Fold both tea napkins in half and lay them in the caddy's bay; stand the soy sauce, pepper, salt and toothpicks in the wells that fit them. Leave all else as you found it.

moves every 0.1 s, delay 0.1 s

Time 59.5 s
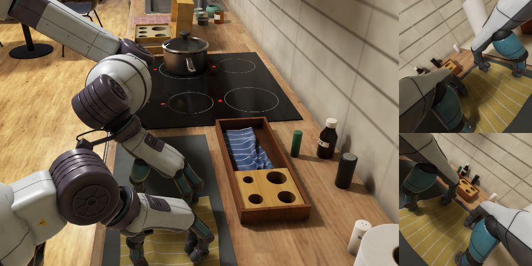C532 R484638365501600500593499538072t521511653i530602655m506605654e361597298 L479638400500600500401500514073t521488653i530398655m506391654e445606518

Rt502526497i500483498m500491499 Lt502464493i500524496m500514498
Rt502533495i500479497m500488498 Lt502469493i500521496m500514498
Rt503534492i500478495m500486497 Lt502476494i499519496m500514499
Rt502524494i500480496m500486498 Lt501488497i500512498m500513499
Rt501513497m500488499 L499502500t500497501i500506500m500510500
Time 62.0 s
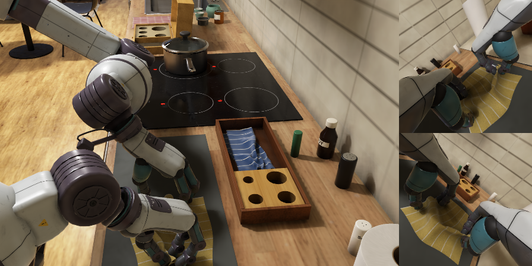C532 R484639364500600500593500538001t522550650i530568652m506574653e361597299 L479638400501600500401501514046t522476654i530410655m505409655e445606518

Rt502513495i499492497m500497499 L500500500
Ri500491497
Rm500498500
Rt502513496i500490497
hold
Rt502514495i500490496m500498499
Rt502515494i500489496
R501503500m501498500
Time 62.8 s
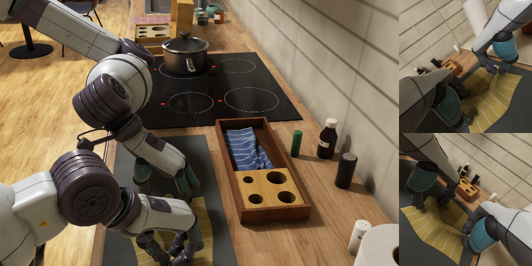C532 R484638364500600500593499538000t522551650i530568653m506568651e361597299 L479638400501600500401501514044t522474654i530410655m505410655e445606518

Rt502515495
Ri499489496
Rm500498499
Rt502516494i499488496
hold
hold
Rm500498500
hold
hold
Rt503517494i499487495m500498499
hold
hold
Rm500497499
hold
hold
Rt503518493
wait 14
L501502500
hold
L500502500
hold
hold
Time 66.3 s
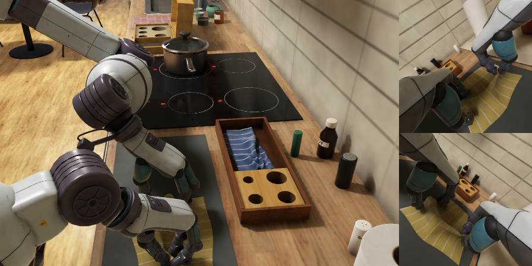C532 R484638364501600500593499538000t521551651i530567654m506566652e361597299 L479638400500600500401500514043t522474653i530410655m505410655e445606518

L501502500
hold
Lt499501500
hold
hold
hold
Lt499501499m501501499
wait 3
Lt500499501
Lm499499501
Lt501504501i500496500m499495501
Lt501505500
Lt501506500
Lt500506500
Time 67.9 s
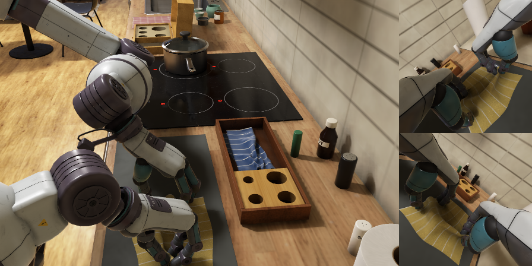C532 R484638364500600500593499538000t521551651i530567654m506566652e361597299 L479638400501600500401501514048t521476653i530407655m505407655e445606518

Lt500505500
Li500499500
Lm501498500
Li500498500
hold
Li499498500
hold
Lt500501501
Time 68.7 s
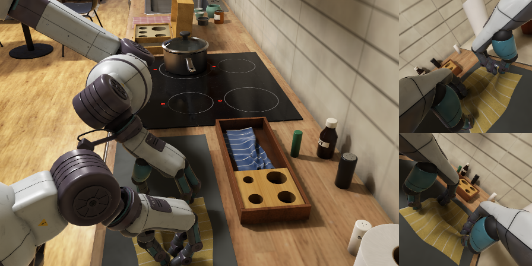C532 R484638364500600500593499538000t521551651i530567654m506566652e361597299 L479638400501600500401501514054t521480653i529405655m506405655e445606518

hold
Lt500498500i500503500m499503500
Lt500495500i501505500m499505500
Li501505500
Lt500495500i500505500m500505500
L501501500t500494500i500505500m500505500
Li500505500m500505500
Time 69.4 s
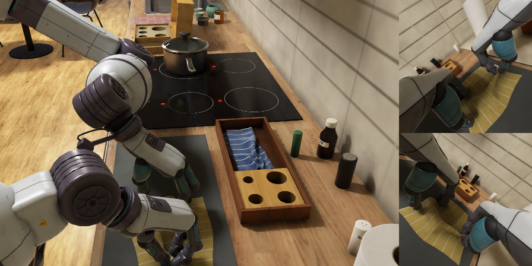C532 R484638364501600500593499538000t521551651i530567654m506566652e361597299 L479638400500600500401500514046t521478654i530411655m505411655e445606518

Lt500494500i500505500m500505500
Lt500493500i500505500m500505500
L501502500i500505500m500505500
Lt500493499i500505500m500505500
Lt500492499i500506500m500505500
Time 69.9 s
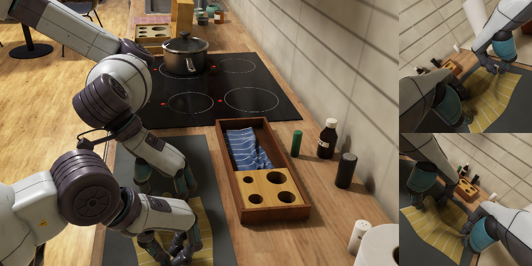C532 R484638364501600500593499538000t521551651i530567654m506566652e361597299 L479638400500600500401500514033t521472654i530419655m506419655e445606518

Lt500492499i500506500m500506500
Li500506500m500506500
Lt500494500i500506500m500506500
L501501500t500494500i500506500m500506500
Lt500493500i500506500m500506500
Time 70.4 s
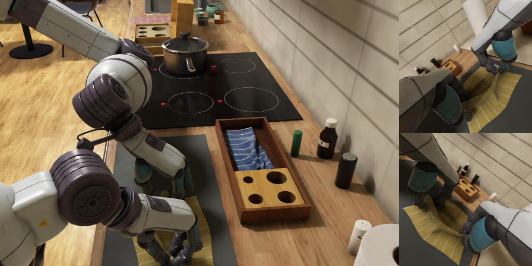C532 R484638364501600500593499538000t521551651i530567654m506566652e361597299 L479638400500600500401500514019t521466654i530428655m506427655e445606518

Lt500492500i500506500m500506500
Lt500493499i500506499m500506499
Lt500492499i500507499m500506499
Lt500492499i500506499m500506499
hold
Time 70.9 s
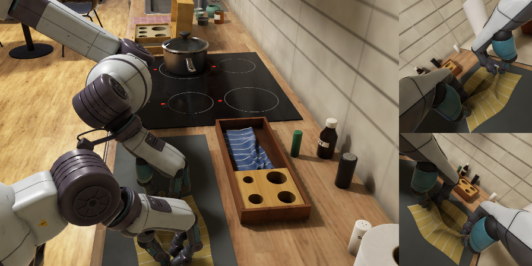C532 R484638364500600500593499538000t521551651i530567654m506566652e361597299 L479638400500600500401500514000t521457653i530437655m505436654e445606518

Lt500494500
Lt500493499
Lt500492499
L501500499t501493498
Lt502485495i499509496m501504498
Lt503476491i499516494m501507497
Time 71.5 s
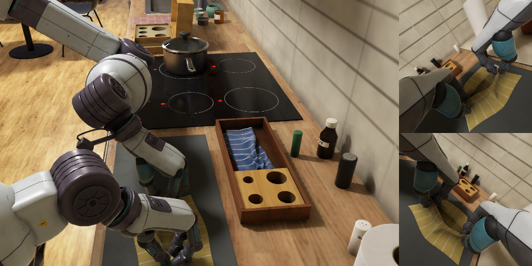C532 R484638364501600500593499538000t521551651i530567654m506566652e361597299 L479638400500600500401500514000t521454654i530436655m505439654e445606518

L501500500t503473489i499518492m501508496
L501500500t503473490
Li497517493
Li494515493
hold
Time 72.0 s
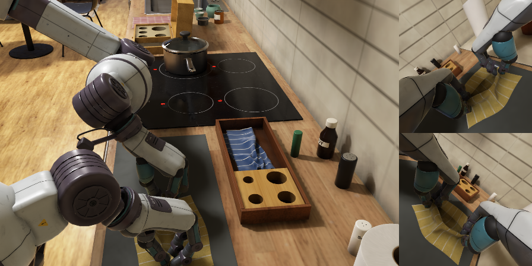C532 R484638364500600500593499538000t521551651i530567654m506566652e361597299 L479637400501600500401501514000t524452654i536438655m506442653e445606518

Li495517493
hold
hold
hold
hold
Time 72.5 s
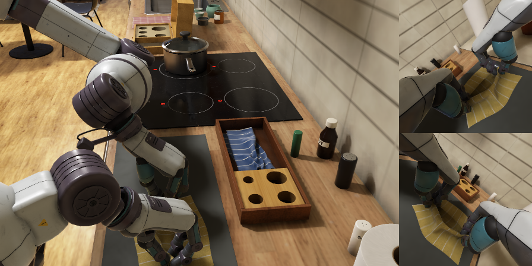C532 R484638364500600500593499538000t521551651i530567654m506566652e361597299 L479638400501600500401501514000t523452654i535438655m506441653e445606518

hold
L501501500
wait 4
R500502500 L501499500
R500500500 L501497500
R501496500 L501495499
R501493500 L500493499
R500489500i499486495 L499490500
R499487500 L499488501
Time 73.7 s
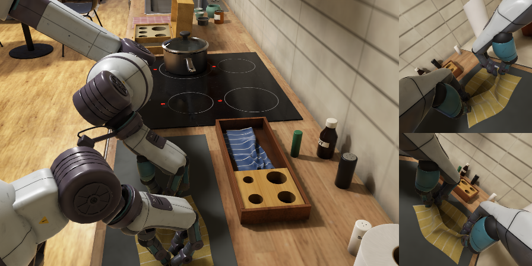C532 R484637364500600500593500538000t521551651i530567654m506566652e362596298 L480636400501600500401501514000t523452654i535438655m506441653e446605517

R499485500 L500486500
R500485500m500497499 L500485500
R500485500i499486494 L500485500
R500485500 L500485500e506492498
R500485501 L501485501
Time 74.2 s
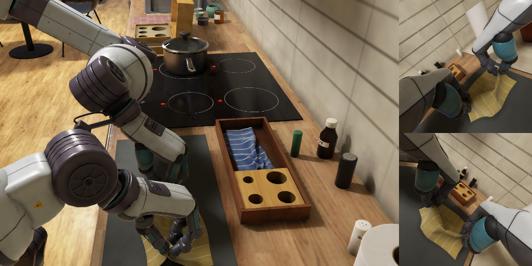C532 R484629364500600500593500538000t520551651i530567654m506566652e363594297 L480628400501600500401501514000t523452654i535438655m506442653e447603516

R502484502 L503486502
R504485504 L505488505
R506487505 L507489507
R508488506 L508489508500500501500
R509487506 L508488507
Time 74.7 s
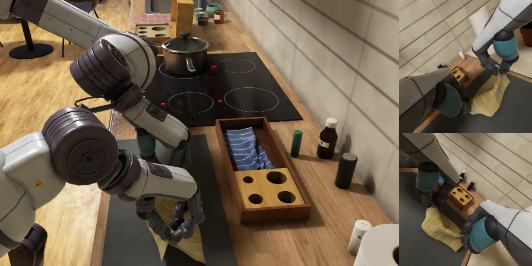C532 R485621366500600500593500538000t520551651i530567654m506566652e366592297 L481621402501600500401501514000t523452654i535438655m506442653e450599517

R508488506 L507489507
R507490506 L506491506
R506492505 L505492505
R504494504 L504493504
R503496503 L503496503
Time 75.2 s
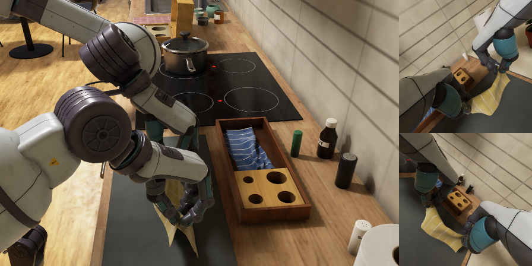C532 R489615369500600500593500538000t520551651i530567654m506566652e372591300 L485615405500600500401500514000t523452654i535438655m506441653e451597519

R502497501 L502498502
hold
R501500500
hold
hold
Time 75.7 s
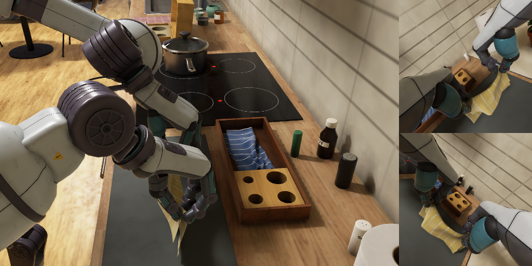C532 R490614369500600500593500538000t520551651i530567654m506566652e374591300 L486614406500600500401500514000t523452654i535438655m506441653e451596520

hold
hold
hold
hold
hold
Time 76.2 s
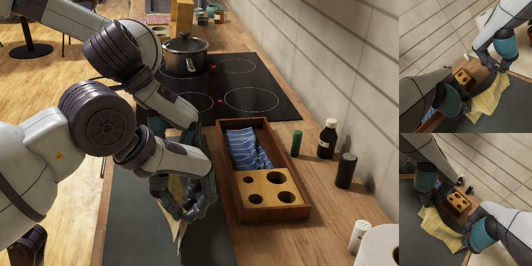C532 R490614369500600500593500538000t520551651i530567654m506566652e374591300 L486614406500600500401500514000t523452654i535438655m506441653e451596520

hold
hold
hold
hold
hold
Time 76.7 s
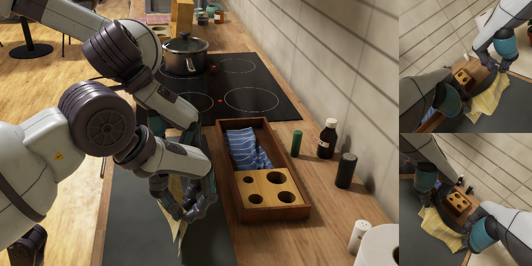C532 R490614369500600500593500538000t520551651i530567654m506566652e374591300 L486614406500600500401500514000t523452654i535438655m506441653e451596520

hold
hold
hold
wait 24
R500500502 L500500501
R500500503 L500499503
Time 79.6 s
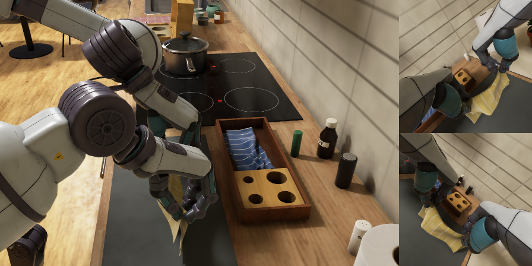C532 R490614369500600500593500538000t520551651i530567654m506566652e374591300 L486614406500600500401500514000t523452654i535438655m506441653e451596520

R500500505 L501499505e501496505
R501500506 L501500507
R502500508 L501500508
R502500510 L501500509
R501500512 L502499511
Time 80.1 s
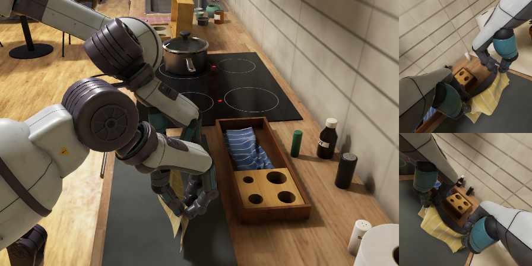C532 R491614373500600500593500538000t520551651i530567654m506566652e375591301 L486614409500600500401500514000t523452654i535438655m506441653e451595523

R501501513 L501500513
R501501514 L501500515
R501500515 L502501517
R501500517 L503500518
R501500519 L502501518501500501500
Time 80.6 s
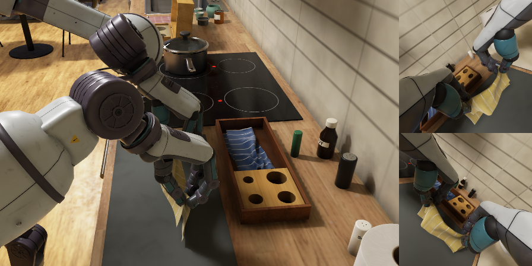C532 R491614380500600500593500538000t520551651i530567654m506566652e379593304 L487614417500600500401500514000t523452654i535438655m506441653e449595530

R502500519 L502500519e496495518
R502500519 L502500519e496495520
R503500520 L503499519e495496520
R503501520 L502500519e494498519
R503499520 L502499520e493496520
